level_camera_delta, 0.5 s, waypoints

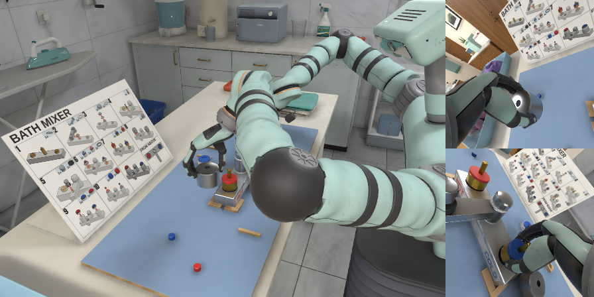R 77 509 892, 0 100 0, -100 0 -4, 35, tips 12 17 104, 20 64 105, 5 65 105. L -45 403 610, 0 100 0, 97 0 25, 43, tips 13 -12 104, 21 -66 105, 6 -69 105. Base. Camera 587, -1 50 87, 100 3 0

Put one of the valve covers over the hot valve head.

R499501499500570500485t502518496i499491498m500491498 L500500500500500500485t501484498i498507499m500509498 B500500500
